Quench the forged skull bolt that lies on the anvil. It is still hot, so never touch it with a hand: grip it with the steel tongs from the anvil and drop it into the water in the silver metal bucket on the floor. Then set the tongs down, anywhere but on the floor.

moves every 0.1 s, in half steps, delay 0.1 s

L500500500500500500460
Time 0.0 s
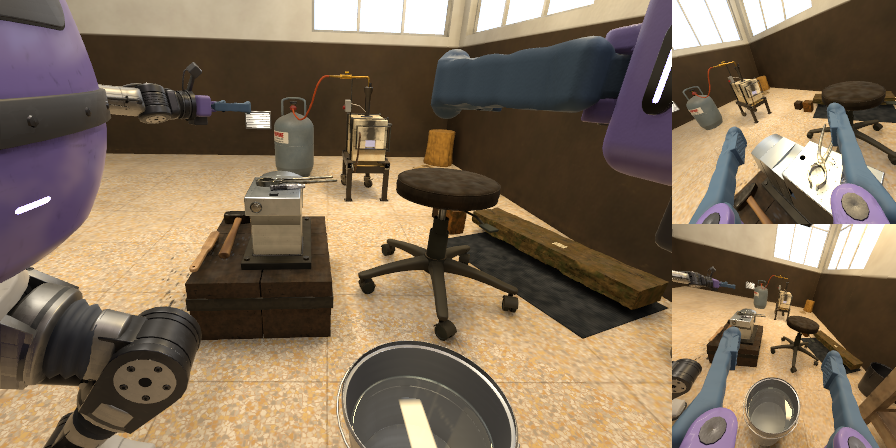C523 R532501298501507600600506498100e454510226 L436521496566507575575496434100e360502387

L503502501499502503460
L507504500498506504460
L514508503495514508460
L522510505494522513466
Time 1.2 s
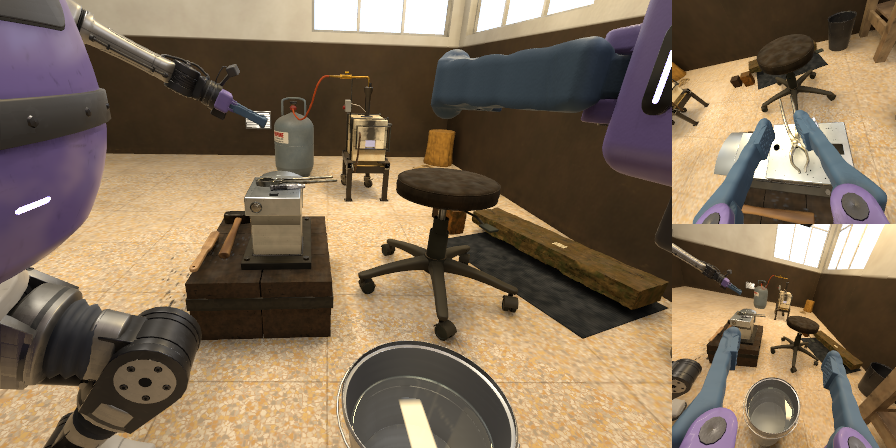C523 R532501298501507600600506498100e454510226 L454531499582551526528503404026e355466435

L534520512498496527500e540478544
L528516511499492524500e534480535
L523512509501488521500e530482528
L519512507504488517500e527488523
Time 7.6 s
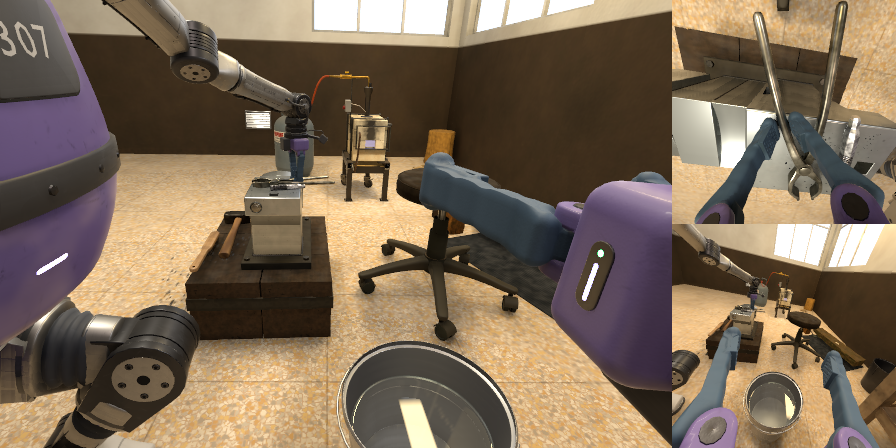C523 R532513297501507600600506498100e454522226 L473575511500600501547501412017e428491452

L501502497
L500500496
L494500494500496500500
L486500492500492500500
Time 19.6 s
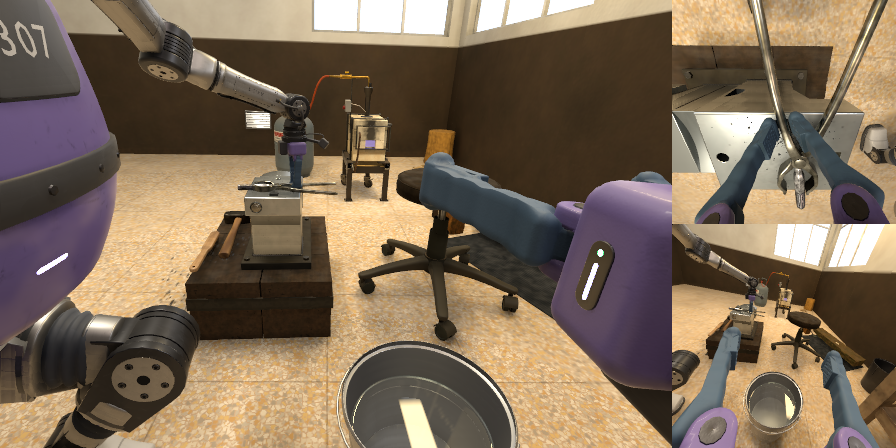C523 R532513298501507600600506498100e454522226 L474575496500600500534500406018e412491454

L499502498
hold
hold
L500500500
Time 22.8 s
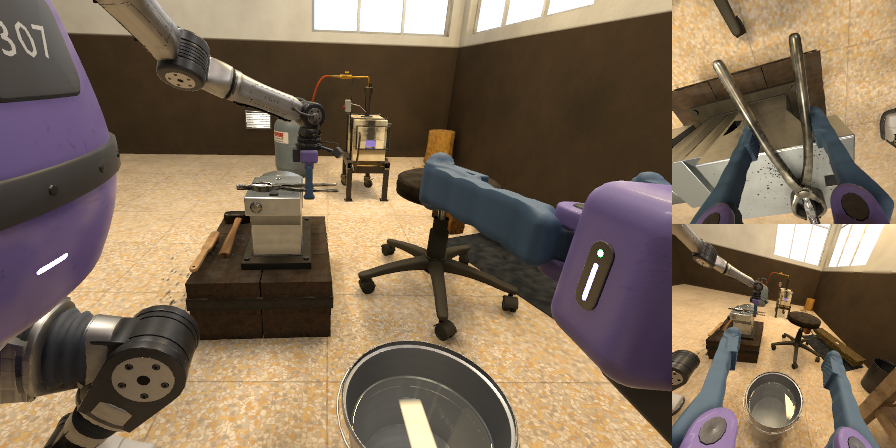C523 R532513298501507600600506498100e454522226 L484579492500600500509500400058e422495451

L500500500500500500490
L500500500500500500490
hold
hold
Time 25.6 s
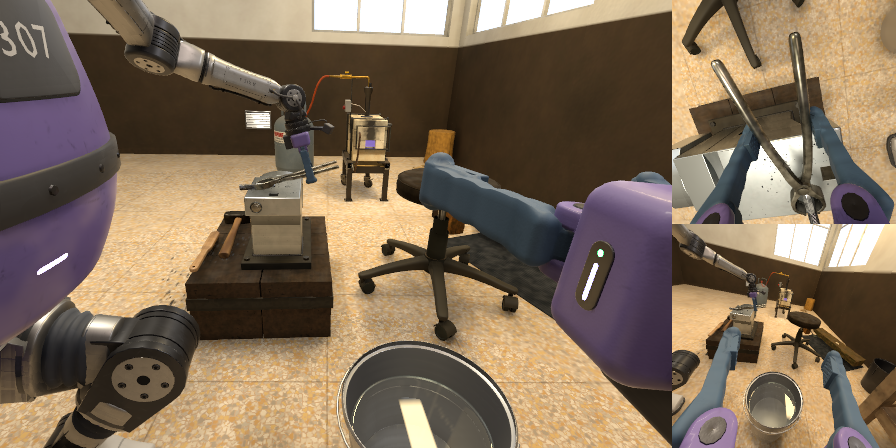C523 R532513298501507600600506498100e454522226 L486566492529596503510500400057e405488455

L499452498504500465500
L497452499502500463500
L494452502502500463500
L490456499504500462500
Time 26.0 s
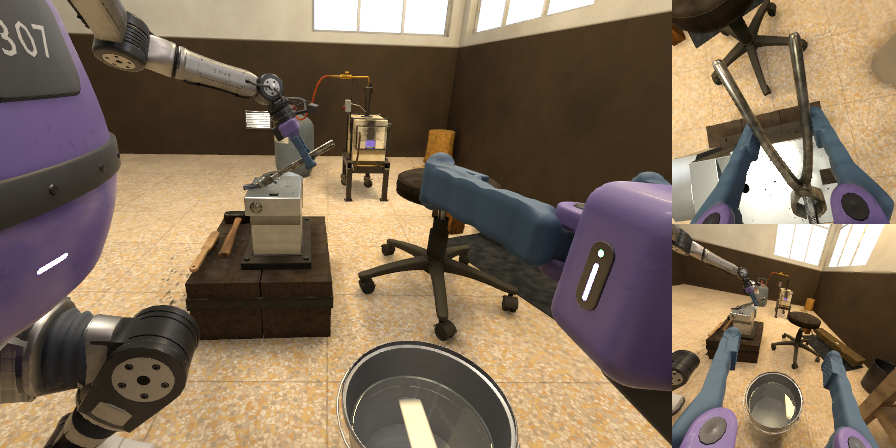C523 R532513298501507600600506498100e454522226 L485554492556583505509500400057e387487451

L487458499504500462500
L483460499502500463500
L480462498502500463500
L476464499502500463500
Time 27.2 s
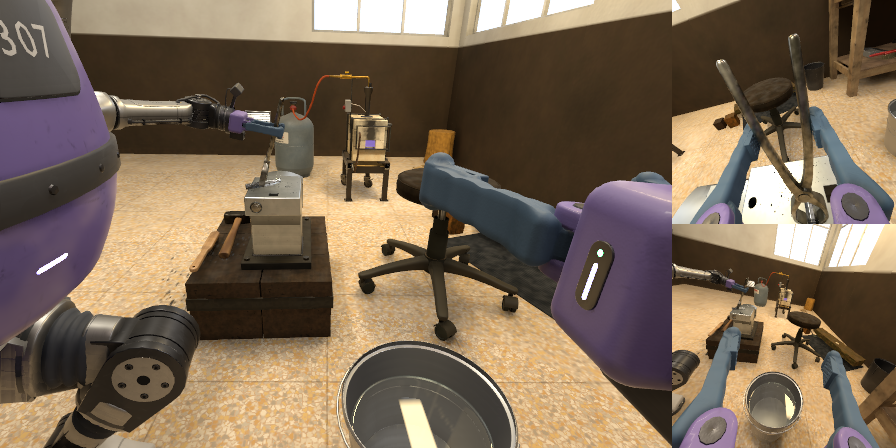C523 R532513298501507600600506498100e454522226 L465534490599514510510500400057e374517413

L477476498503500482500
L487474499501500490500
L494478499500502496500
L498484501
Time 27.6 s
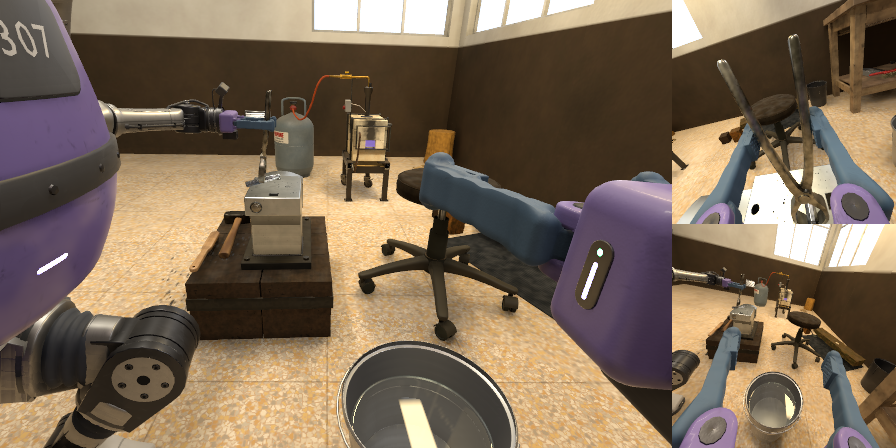C523 R532513298501507600600506498100e454522226 L461530489599504510510500400057e375518411

L500488500
hold
hold
hold
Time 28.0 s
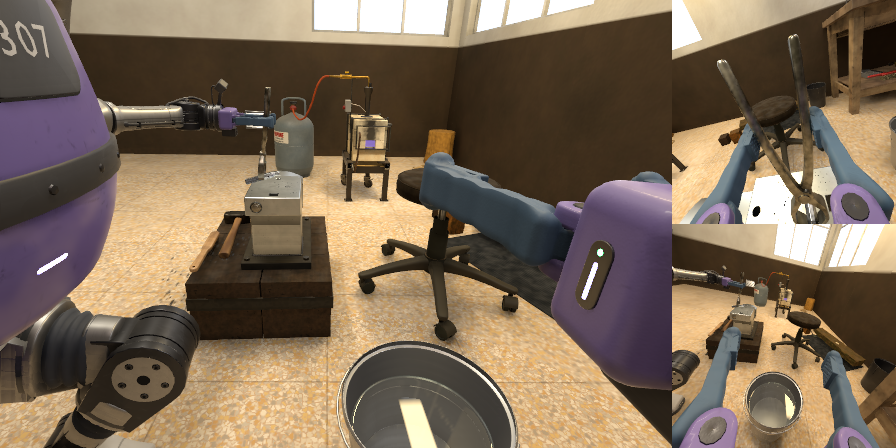C523 R532513298501507600600506498100e454522226 L461528489600504509509500400057e374518411

L504498495
L510498489
L516498480498502501500
L522498474498504501500
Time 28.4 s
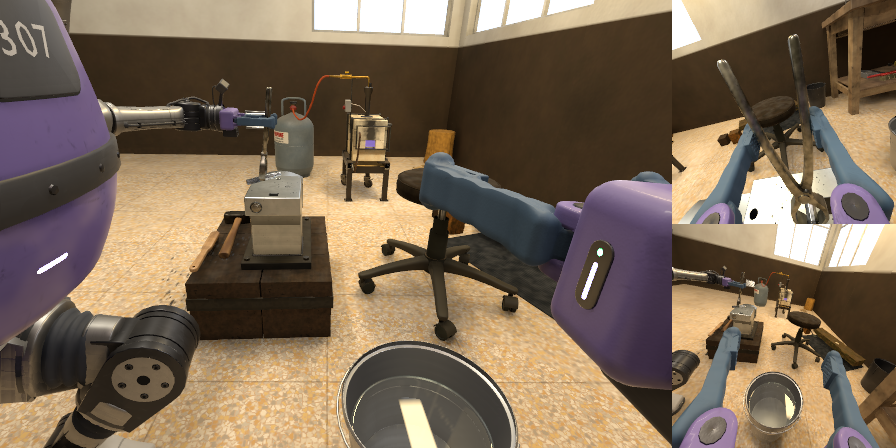C523 R532513298501507600600506498100e454522226 L463528488600504509509500400057e375518410

L530496465497506499500
L536496456496506500500
L541496445494508502500
R500500500 L547496437494510502500
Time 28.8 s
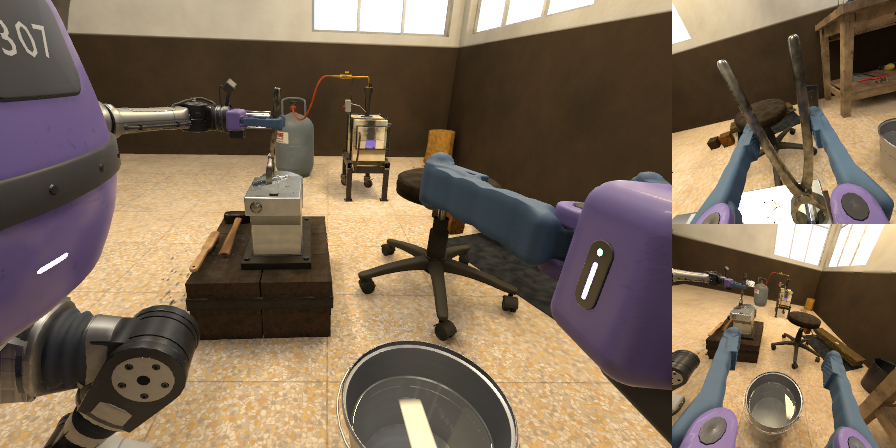C523 R532513298501507600600506498100e454522226 L471528478600504504504496400057e374519407

R500502504498500501500 L556496431496510500500
R503504508496502500460 L560496426494510502500
R504506517492504503460 L559496425494510502500
R506508525488504503460 L558498423493510500500
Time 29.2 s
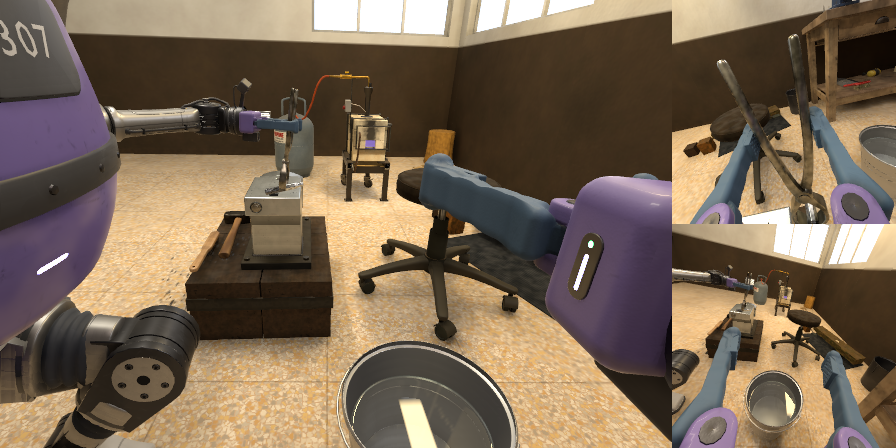C523 R532514299502509600600507497095e454522226 L482528464600505497497492400057e375520405

R508512535483506504460 L560500424493512500500
R509516544480508506480 L559504425494512502500e520514490
R512520552477510508500 L556508424494510502500e521514489
R513522558472510508500 L555512422494510502500
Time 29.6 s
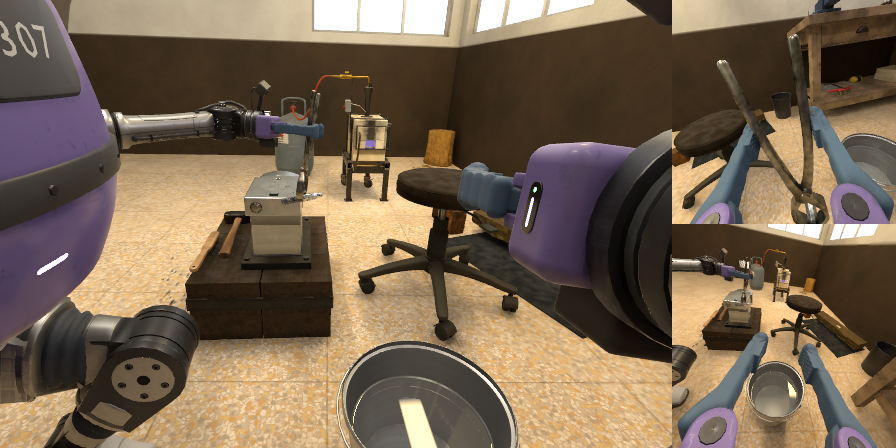C523 R535518309507525596599511490040e458521228 L497529445599504488488487402057e379524401

R514522562469510508500 L553516423494510502500
R514522562469512508500 L553520423494510502500
R513522561470512509500e537488536 L552524425494510502500
R514522560470512509500e538486545 L552528425494510502500
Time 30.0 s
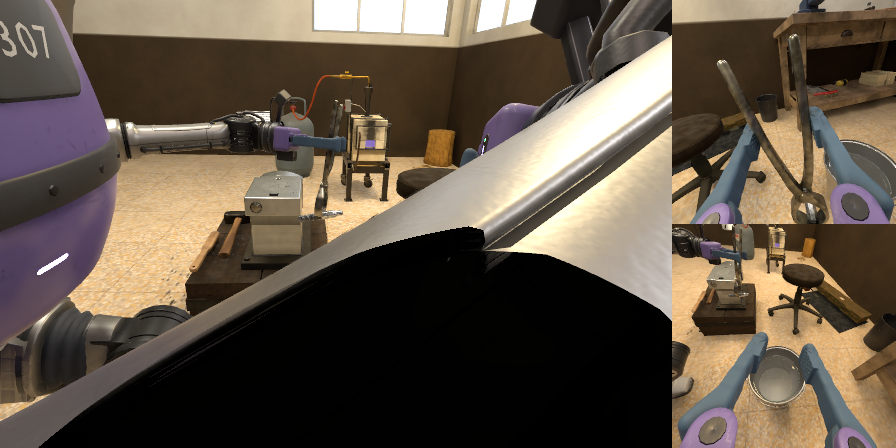C523 R538523323512547587597514479040e466518233 L509534427598504480481483403057e385527399

R514522560469512508500e540482548 L550530426494510502500
R513524561469512508500 L550532423494510502500
R513522561469512508500 L549532424492510503500
R513522561469510508500 L550532426492510503500
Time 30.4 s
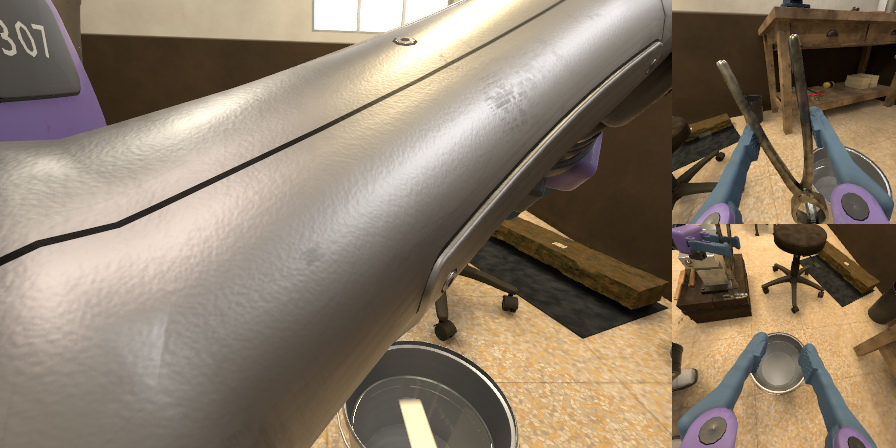C523 R541528337515567573594514467040e475513245 L520541411596503473474478406057e394530394

R513522561470510509500 L550532426494510502500
R512522559470512509500 L549532424494510502500
R511518555472510508500 L550530423494510502500
R510516548475508506500 L550530426494508502500
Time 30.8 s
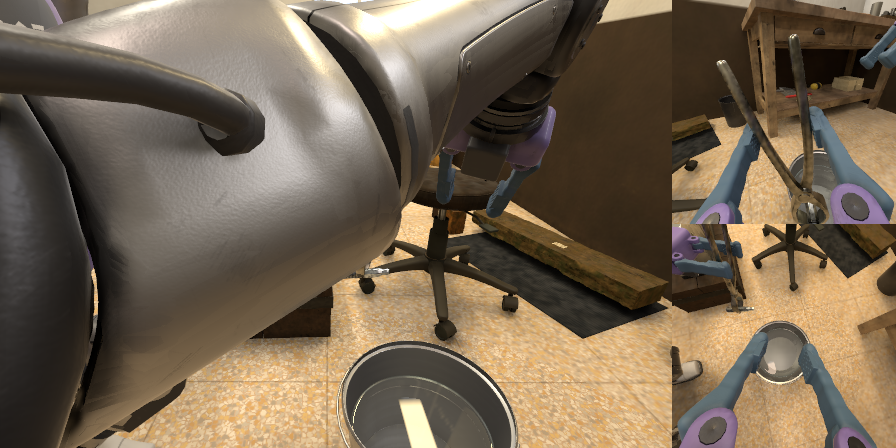C523 R543532349515581557590512459040e482507257 L530548396594503466468474409057e402532390

R508512538479508504500 L550532426494508502500e554506466
R505508530485506502500 L549532424493510504500e557502466
R504506521489504502500 L546528428495510503500e554498473
R501504513494504502500 L542524435494508502500e550496478
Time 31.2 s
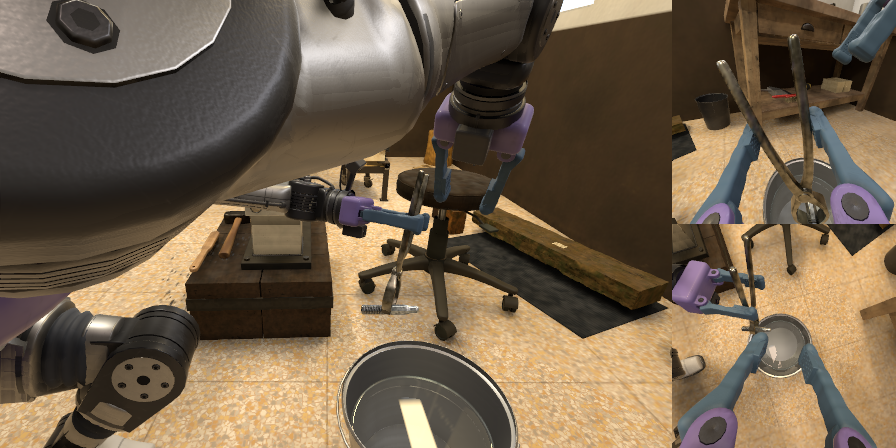C523 R545535357514589543587509452040e486498272 L542556377591501459461470413057e417533381

R502502506 L537522446494506502500
R501500502500500500500 L530520455497506502500
L524516463497506502500
L520510468
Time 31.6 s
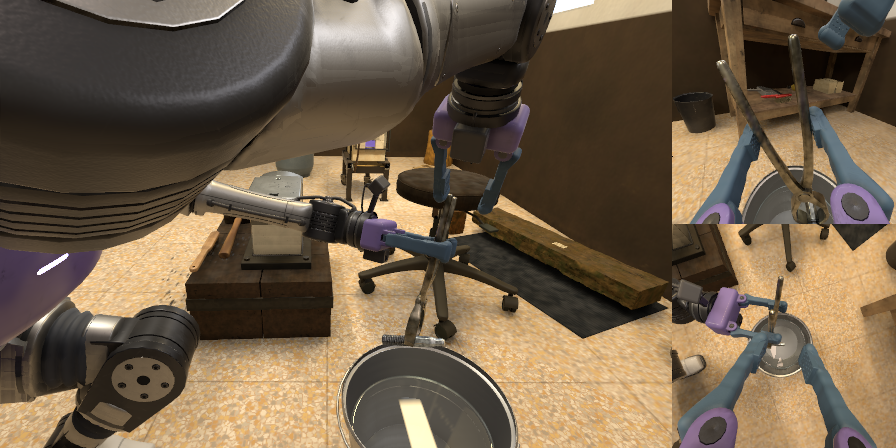C523 R545536358514590542587509451040e486497273 L549560368589500455458467415057e425532378

L515506479498502501500e516498506
L509504487e509500513
L502502496
L501498497
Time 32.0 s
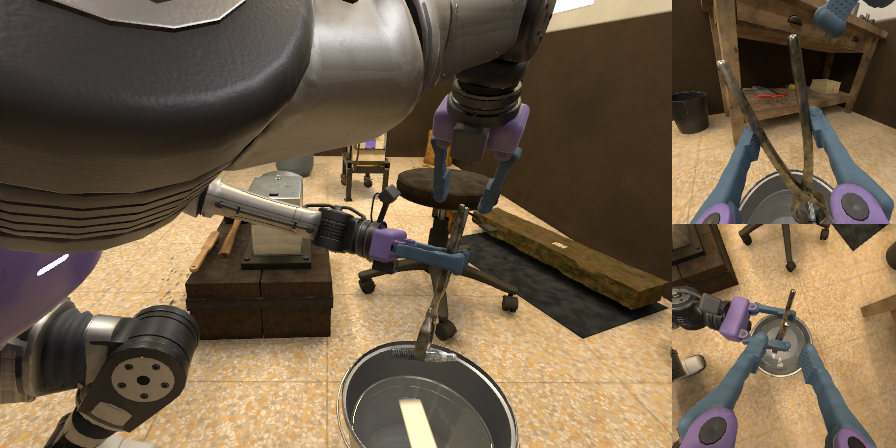C523 R545536358514589542587509452040e487497273 L552562363589500454457466416057e429531378

R500500500
hold
R500502500
R500510504499500498500
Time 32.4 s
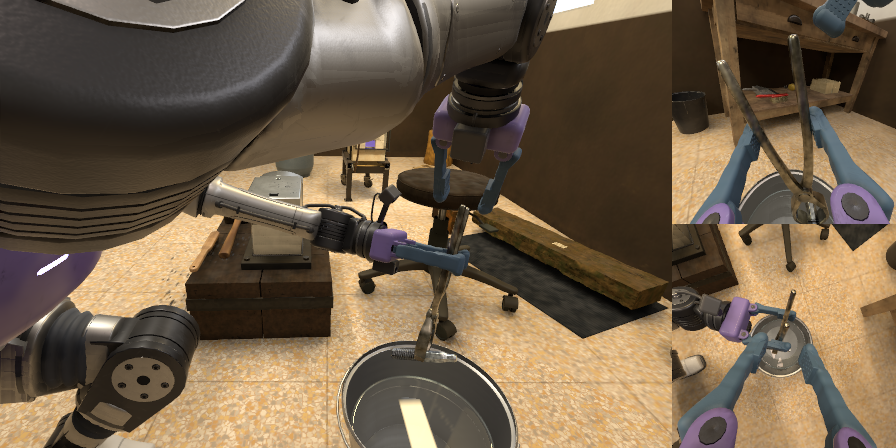C523 R545536358514589542587509452040e487497273 L552562363589500454457466416057e429531378

R501522509
R501534513498500497500e501494509
R502542518497500495500e500494514
R505542518e497494521 L500498500498500501500
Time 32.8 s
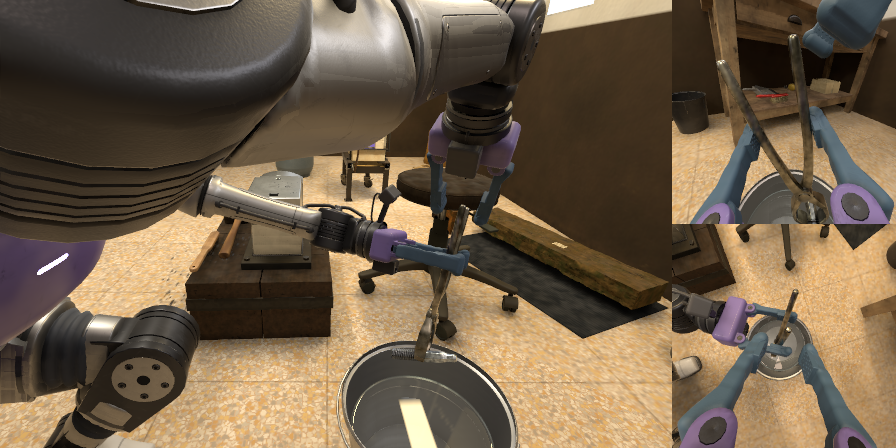C523 R546543361517590541587506451040e486496276 L552562363589500454457466416057e429531378

R505538516499500498460e497492521
R506528513e497490518
R504520510
R502510506
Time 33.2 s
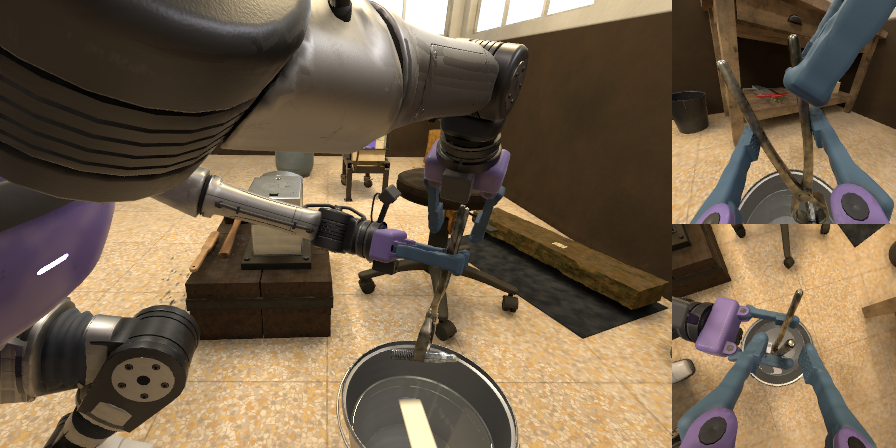C523 R547550364517590540587505451024e486495281 L552562363589500454457466416057e429531378

hold
hold
hold
hold
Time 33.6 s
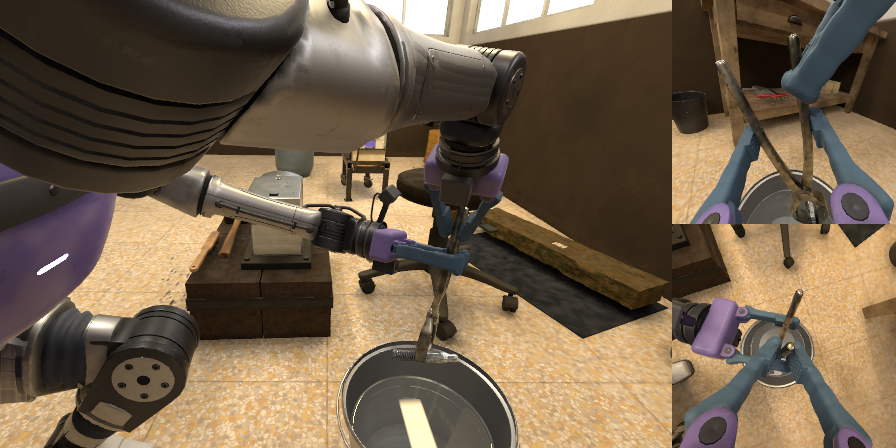C523 R547550364517590540587505451008e486495281 L552562363589500454457466417057e429531378

hold
hold
L500500500500500500540
L502500499500500500540
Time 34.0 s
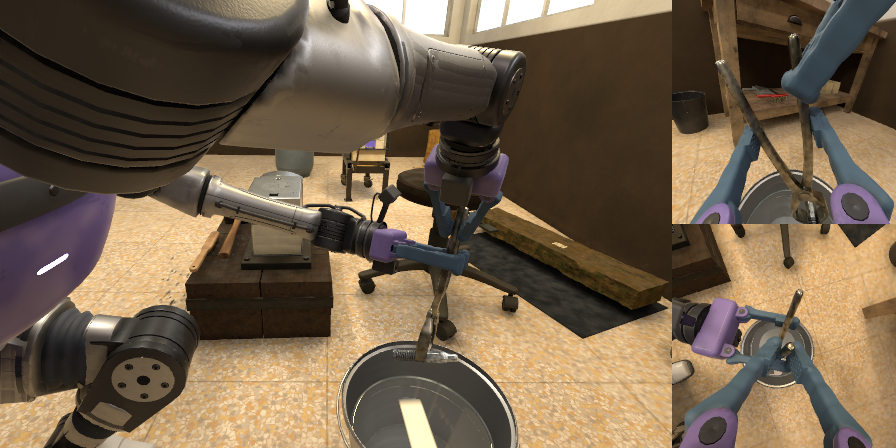C523 R547550364517590540587505451008e486495281 L552562363589500454457466417057e429531378

L502500499501500502540
L498502501501500502528
hold
hold
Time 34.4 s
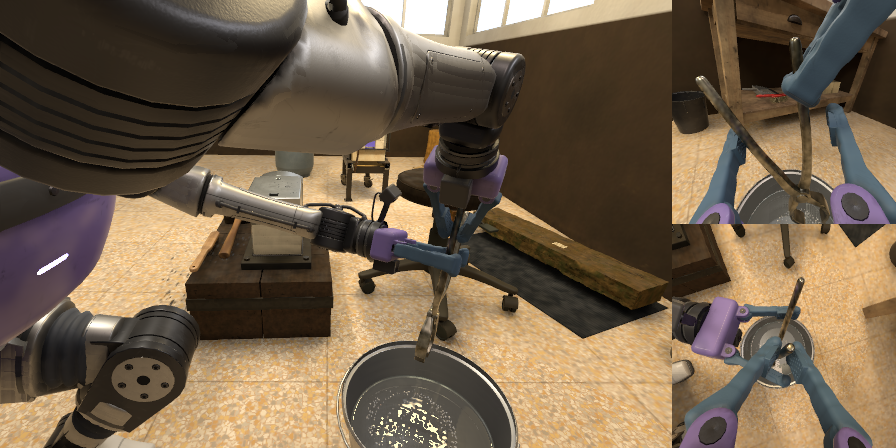C523 R547551364517590540587505451008e485495281 L552562363589500454457466416097e429531378

L497502502
L491502508
L482502516
R500498500 L473504524
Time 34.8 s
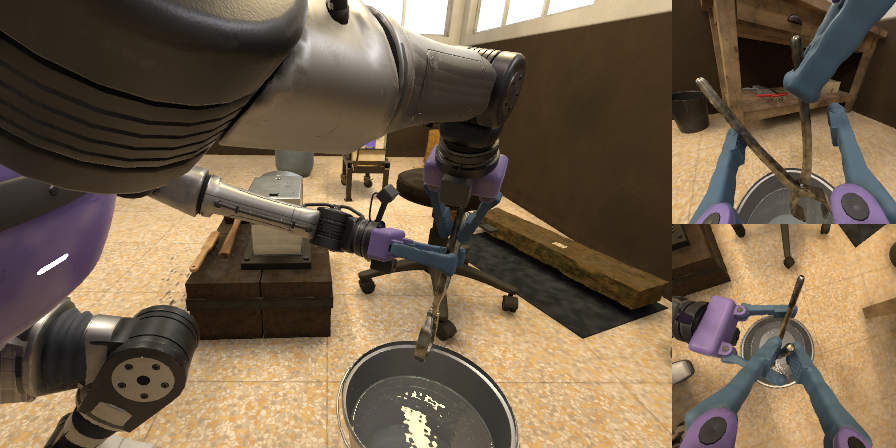C523 R547550364517590540587505451008e485495281 L550562365589500454457466416099e429531379

L468508528495500503460
L471510525490500506460
R500498500 L477514519483500511460
L485518514475500513460
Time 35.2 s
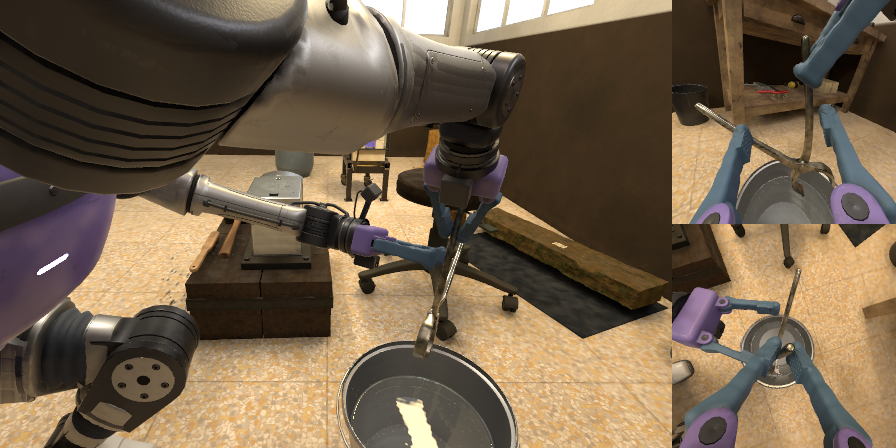C523 R547551364517590540587505451008e485495281 L544564370589501454458460418070e423532382

L491524508470500517467
L493524504468500520500
L492524503468502520500
L492526505468500520500
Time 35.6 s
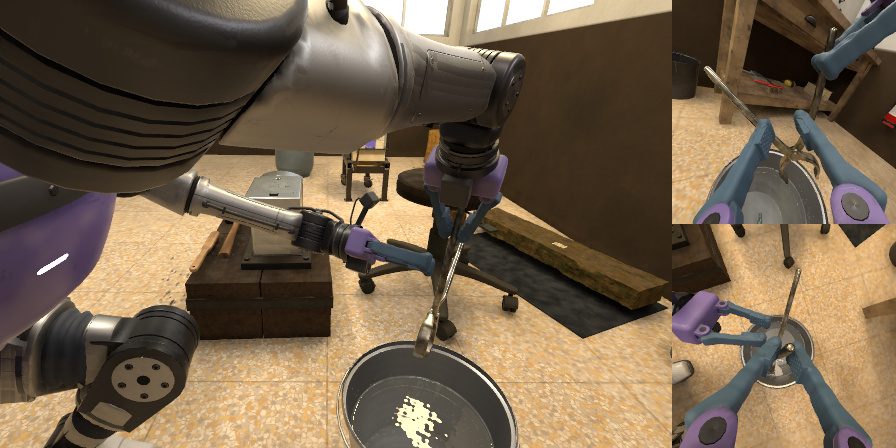C523 R547550364517590540587505451008e485495281 L542569372588503453465437430026e422532384

L493524507468500520500
L492524505470500519500
L493524504470500519500
L495524503470500519500
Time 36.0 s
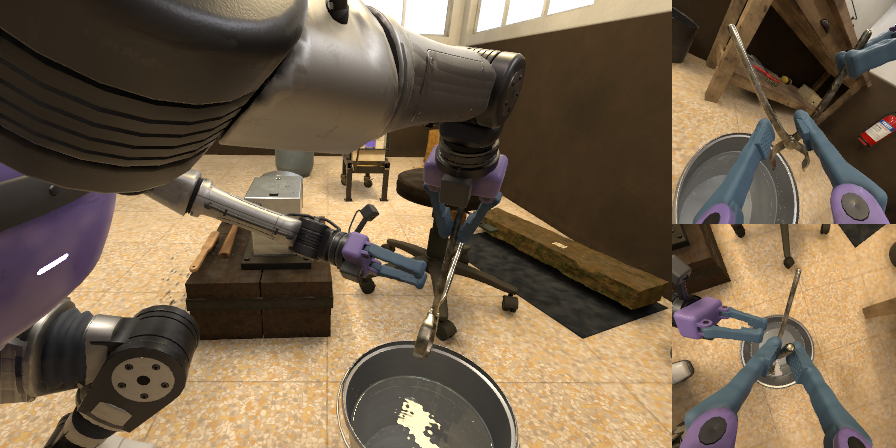C523 R547550364517590540587505451008e485495281 L540575373588505452476418448026e423532386

L495518503475500516500
L495512503483500511500
L497508502492500505500
hold
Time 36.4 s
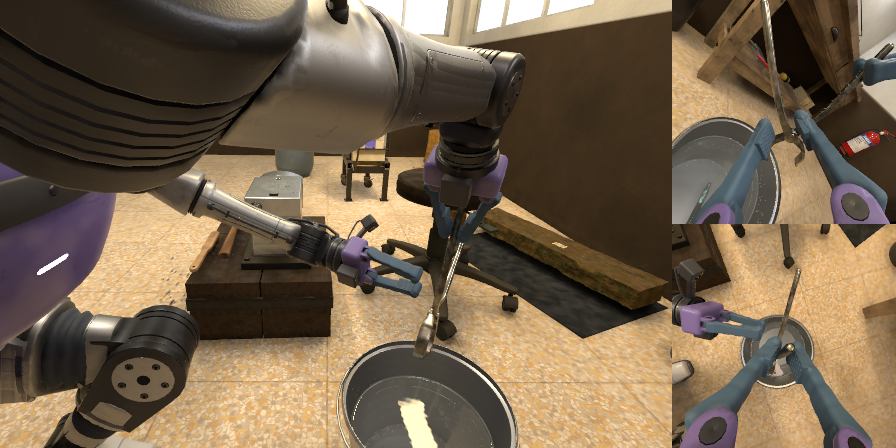C523 R547550364517590540587505451008e485495281 L539578374587506451485408463026e425532388

hold
L500498500500500500500
hold
hold
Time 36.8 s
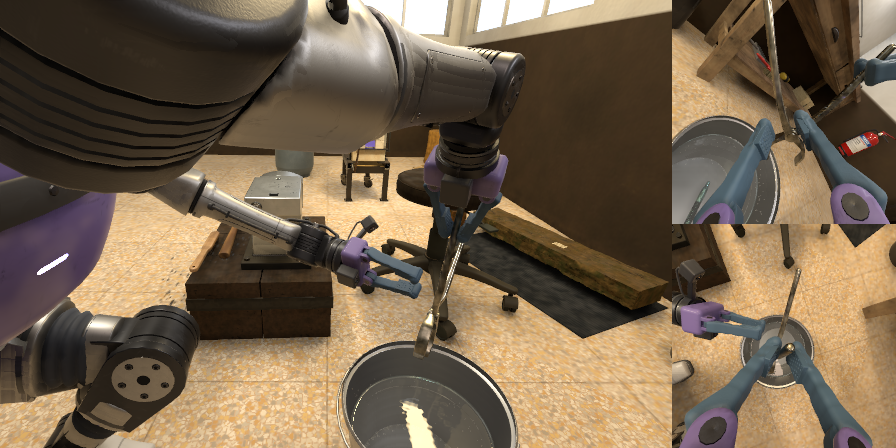C523 R547550364517590540587505451008e485495281 L539578374587506451486408463026e425532388

L509500499503502498500
L521502496507502496500
L531502492508502495500
L536502489508502495500
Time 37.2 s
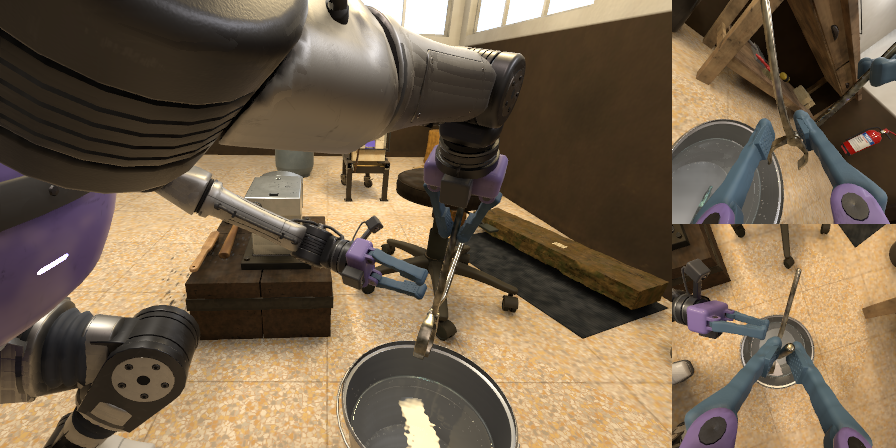C523 R547550364517590540587505451008e485495281 L542579373587506451483410461026e428531388

L535500487
L531500485502500499500
L523502488
L515502490
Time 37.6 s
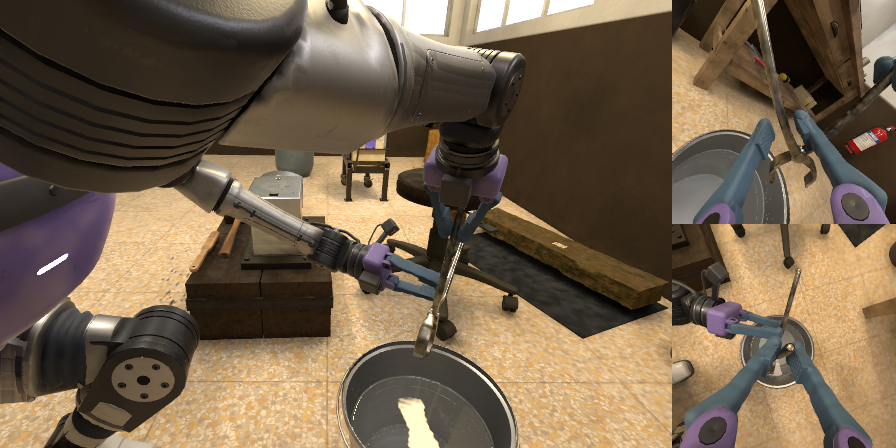C523 R547550364517590540587505451008e485495281 L549579370587505450481411458026e437529387

L507500496
hold
hold
L500500500500500500474
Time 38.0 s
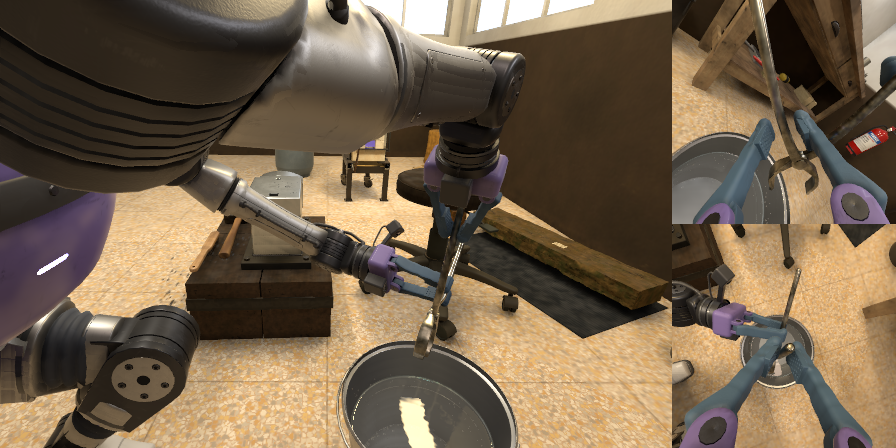C523 R547550364517590540587505451008e485495281 L551579369587505450481411458026e440528386

hold
hold
hold
hold
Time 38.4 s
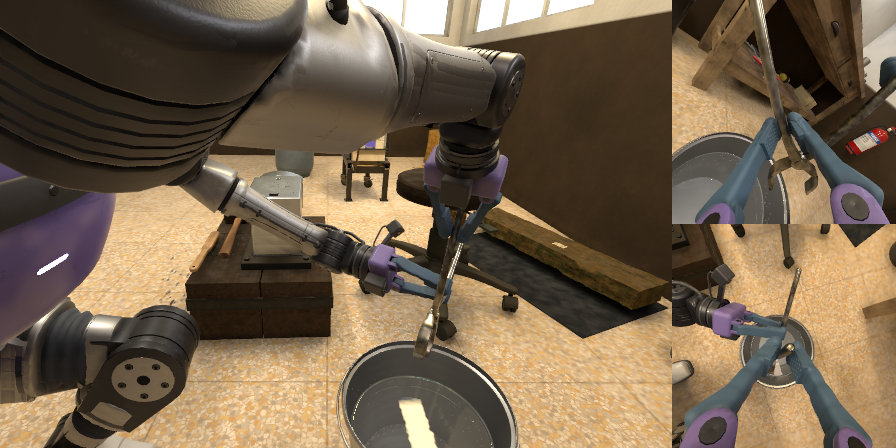C523 R547551364517590540587505451008e485495281 L551579369587505450481411458010e440528386

hold
hold
hold
hold
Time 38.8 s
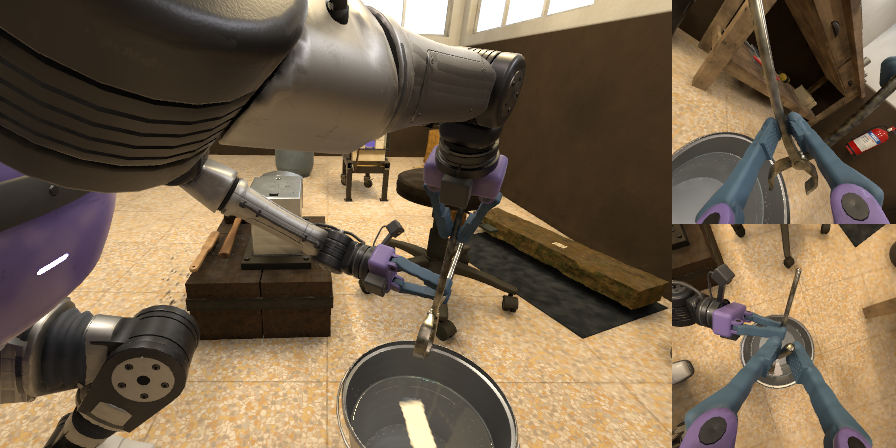C523 R547551364517590540587505451008e485495281 L551579369587505450481411458010e440528386

hold
hold
hold
L499498498505500497500
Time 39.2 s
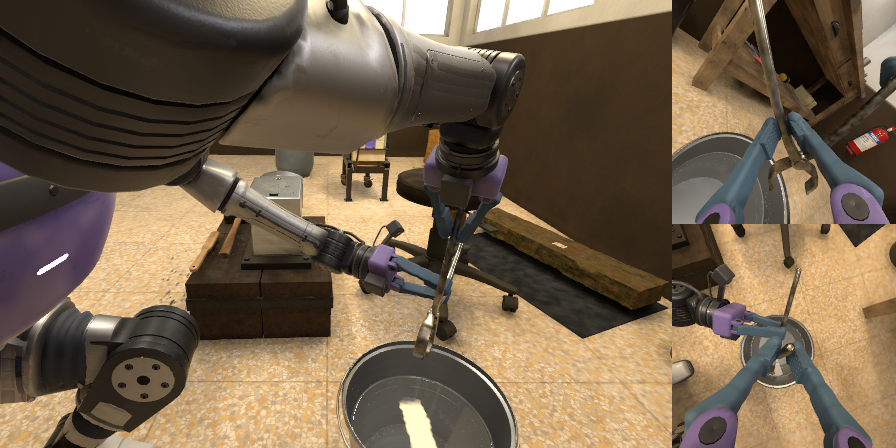C523 R547551364517590540587505451008e485495281 L551579369587505450481411458010e440528386

L499496498510500494500
L498492497516502492500
L497490495523502488500
L496488493528502485500
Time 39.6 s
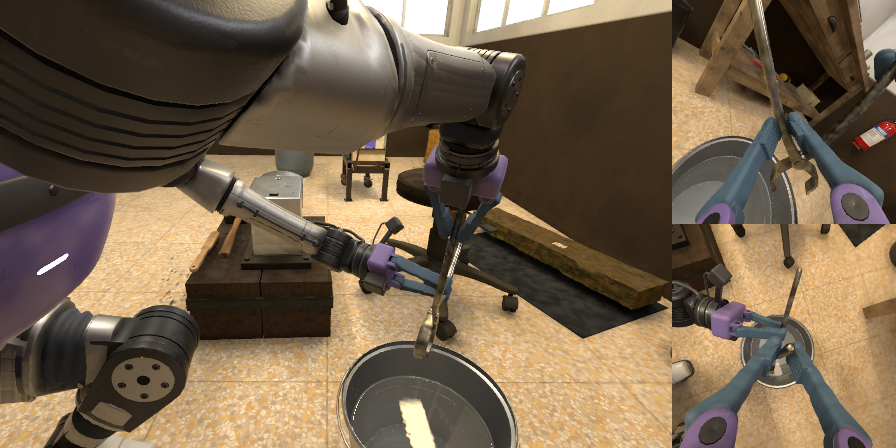C523 R547551364517590540587505451008e485495281 L550577369586505450475418448010e438529386

L496488493528502485500
L496488493527502483500
L496488490527502483500
L495490492526502486500
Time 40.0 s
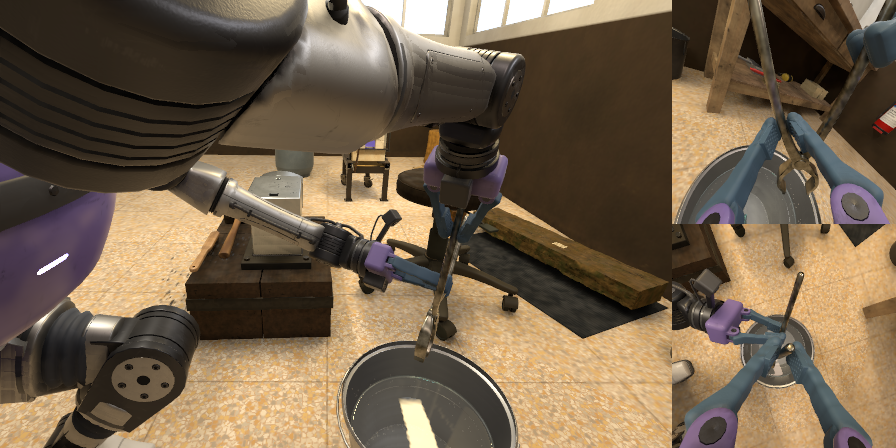C523 R547551364517590540587505451008e485495281 L550575367587505450467433434010e435530385

L495492492525502487500
L497494492519502488500
L497496495512500492500
L498498497505500497500
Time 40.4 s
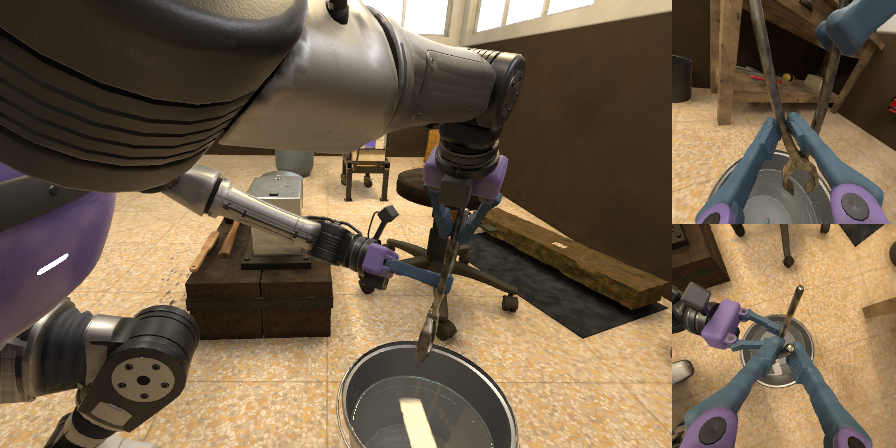C523 R547551364517590540587505451008e485495281 L549573366587506451460448425010e432530383

hold
hold
hold
R500496500503500501536
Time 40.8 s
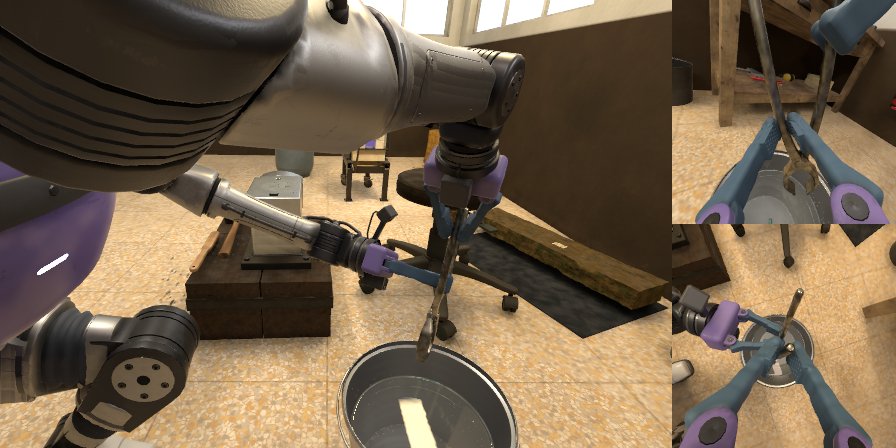C523 R547551364517590540587505451008e485494281 L549573366587506451460449424010e432531383

hold
hold
hold
hold
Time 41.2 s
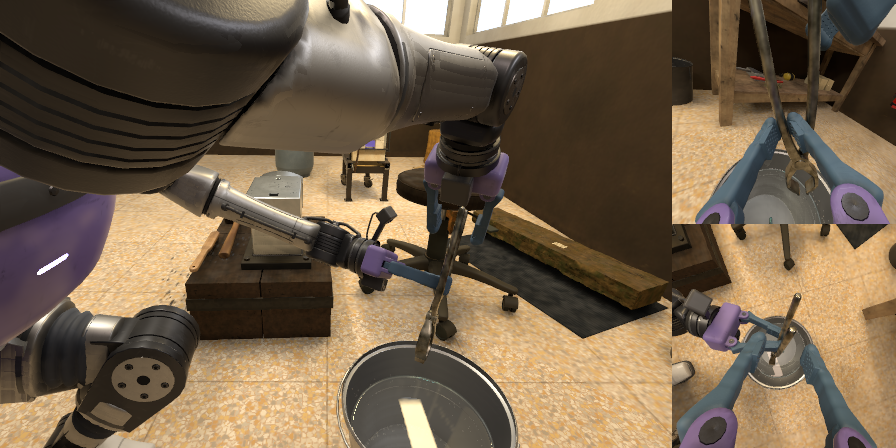C523 R547550364517590541587506451045e486495281 L549574366587506451460449424010e432531383

hold
hold
hold
R498492497
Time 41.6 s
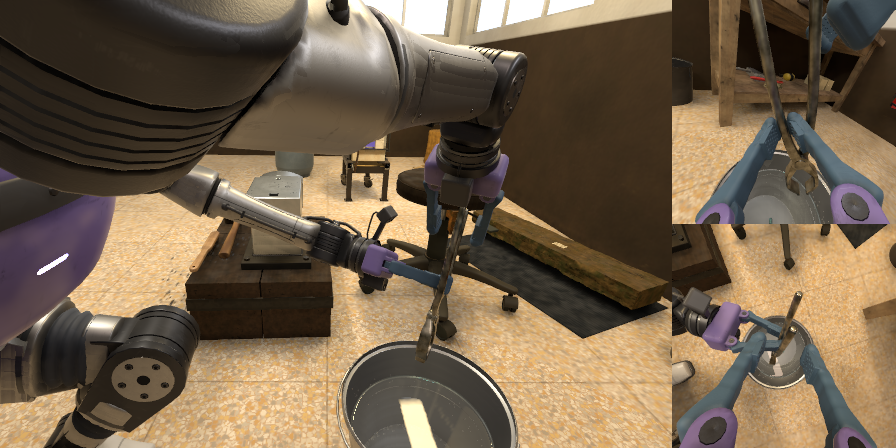C523 R547550364517590541587506451045e485495281 L549573365587506451460449424010e432530383

R496480490 L501498502500500500500
R493464481500502500500 L504496510501500502500
R487452473500502500515 L508492516500500504500e500500504
R479446456501506497500 L510488527502498506500e497500514
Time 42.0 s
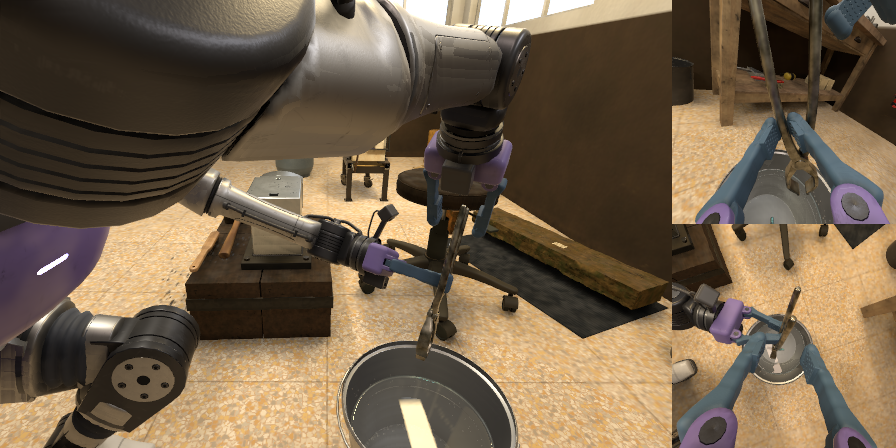C523 R545543360518590541587505451045e487497274 L550573368587507451461449424010e432530384

R472446442504510495500 L510484539502496511500e492500529
R464454425507514493500 L499482555504496517500
R461460416508518490500 L488478567504494521500
R456466409510520489500 L470478576505492523500
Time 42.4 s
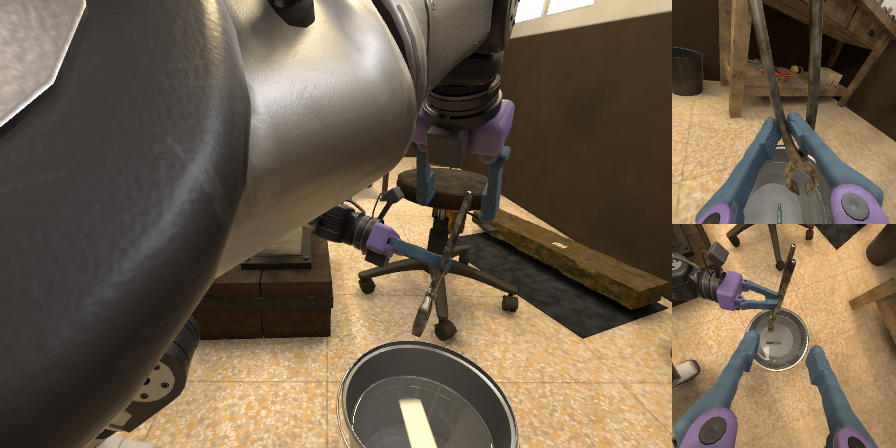C523 R539533347526587542582503443060e486502259 L550570377587517453468447421010e430530390

R457468406510520489500e458538404 L456476580506492525500
R456470405510522489500 L443474586507492529500e438470615
R455470408510522489500 L437472587505492530500
R461472416508518490500 L434472587505490530500
